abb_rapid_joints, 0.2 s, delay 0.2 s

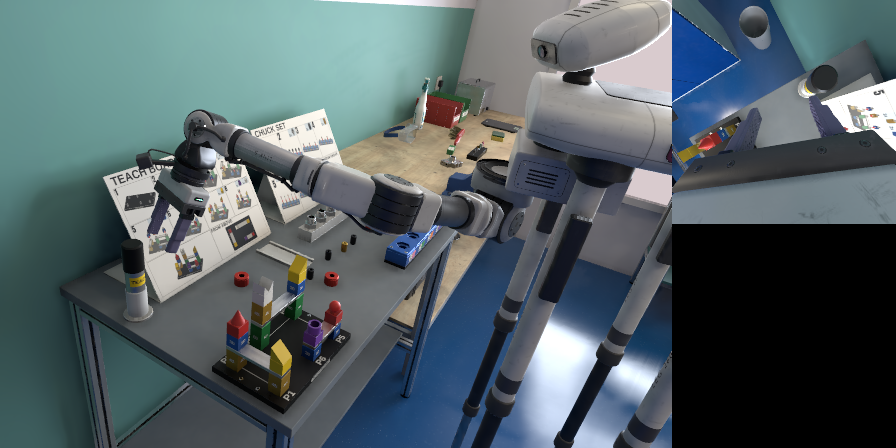R joints -65 105 89 70 98 86 110, 826 374 1099, 21 35 -91, 90 -44 4, 68. Torso joints 678. Base. Camera 292 1009 1579, 26 -85 -47, -93 -35 12
MoveAbsJ [-64.6,105.1,88.5,69.5,98.1,86.1,110.3], vmax, fine, tool0;
g_MoveTo 67.8;
Set_torso [677.7];
Set_base [0.0,0.0,0.0];

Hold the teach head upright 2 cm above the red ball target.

MoveAbsJ [-53.3,103.5,93.6,55.6,106.6,76.1,118.4], vmax, fine, tool0;
